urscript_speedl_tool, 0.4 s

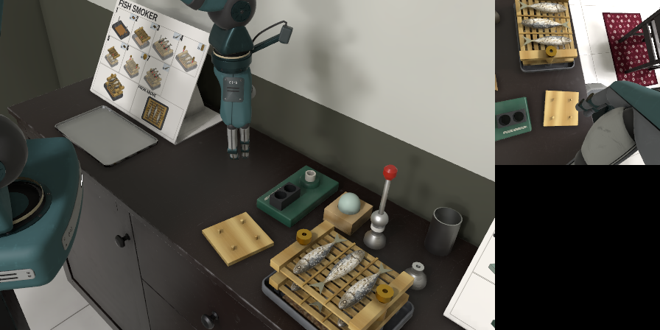R -3 485 777, 8 80 60, -10 60 -79, 96, tips 16 -12 123, 23 103 125, 6 107 126. Base. Camera 1597, 0 60 80, 100 -1 0

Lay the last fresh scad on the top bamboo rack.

halt
